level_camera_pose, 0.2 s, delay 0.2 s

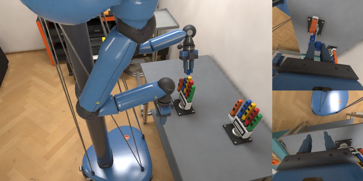R 127 782 567, 0 100 0, -22 0 98, 43. L 314 737 878, 9 91 -39, 97 0 22, 22. Base. Camera 1770, 1 72 70, 100 -1 0
R532696392500600500478500598043 L578684469509591461597500522022 B500500500

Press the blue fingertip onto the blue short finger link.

R532695392 L575680461509591460598500522000
